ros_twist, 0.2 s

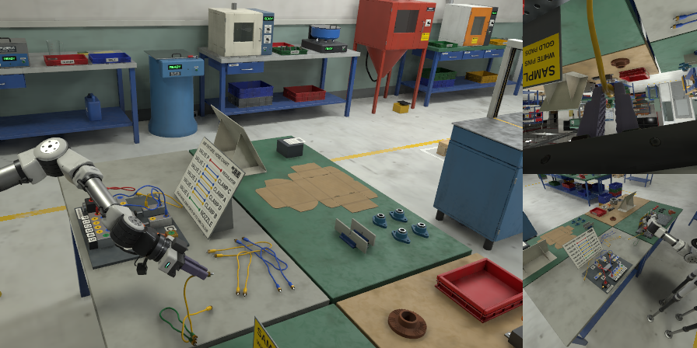R 913 -297 259, 79 -21 -58, 18 98 -10, 12. Base. Camera 681 -1235 1003, 34 84 -43, 93 -35 5

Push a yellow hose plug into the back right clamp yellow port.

twist: {linear: {x: 0.007, y: 0.013, z: 0.202}, angular: {x: -0.42, y: 0.02, z: 0.45}}
gripper: {position: 0.000}
cmd_vel: {linear: {x: 0.000, y: 0.000}, angular: {z: 0.00}}
